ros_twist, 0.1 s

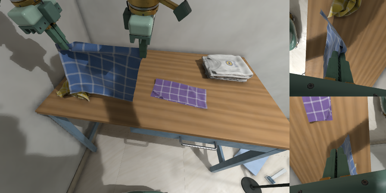R 515 4 1094, 21 2 -98, -97 15 -21, 2. L 554 262 1099, 19 -10 -98, 97 -15 21, 2. Base. Head 0 50. Camera 179 0 1285, 64 0 -77, 0 -100 0

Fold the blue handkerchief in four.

right_twist: {linear: {x: 0.000, y: 0.000, z: 0.000}, angular: {x: 0.00, y: 0.00, z: 0.00}}
right_gripper: {position: 0.000}
left_twist: {linear: {x: -0.004, y: -0.002, z: -0.006}, angular: {x: 0.00, y: 0.00, z: 0.00}}
left_gripper: {position: 0.000}
cmd_vel: {linear: {x: 0.000, y: 0.000}, angular: {z: 0.00}}
head: {pan: 0.00, tilt: 0.00}
